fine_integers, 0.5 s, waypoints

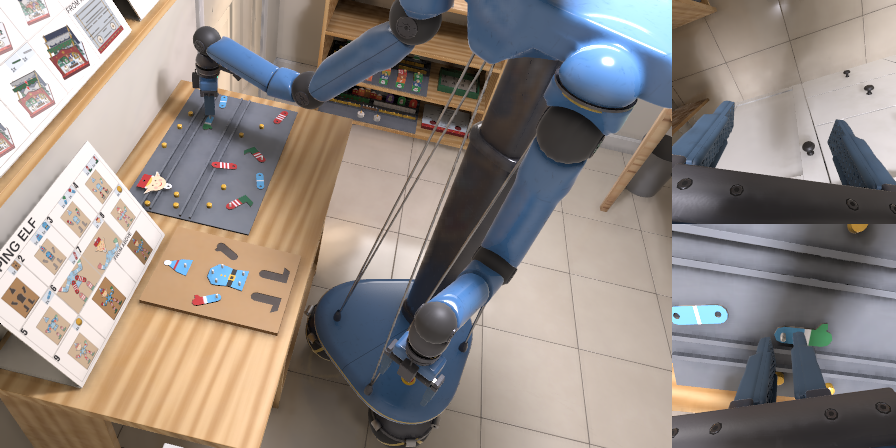R 338 -695 48, 0 1 -100, 46 89 0, 20. L 408 303 53, 3 1 -100, -26 97 0, 94. Base. Camera 964 578 1120, -47 -49 -74, -80 58 13
33786,-69505,4815,-7494,-30474,-69,1966,40755,30289,5261,-4065,30867,46,9400,0,0,0

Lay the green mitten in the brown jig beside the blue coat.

33801,-69547,2579,-7464,-30497,-32,1967,40753,30296,5260,-4064,30867,51,9400,-5,-14,-1
